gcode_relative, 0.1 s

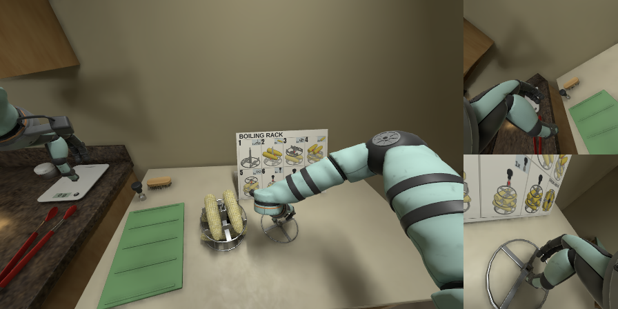R 427 -222 902, 0 -1 -100, 31 -95 1, 35, tips 13 16 104, 18 63 105, 3 64 105. L 393 299 1228, 1 -1 -100, -93 -37 0, 52, tips 12 -7 104, 20 -72 105, 5 -72 105. Base. Camera 117 -5 1446, 80 -7 -60, -8 -100 1

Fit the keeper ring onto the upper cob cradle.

T1 G91 G1 X0.0 Y0.1 Z-0.3 A0.0 B0.0 C0.0 S35.5
T2 G91 G1 X0.2 Y0.3 Z0.3
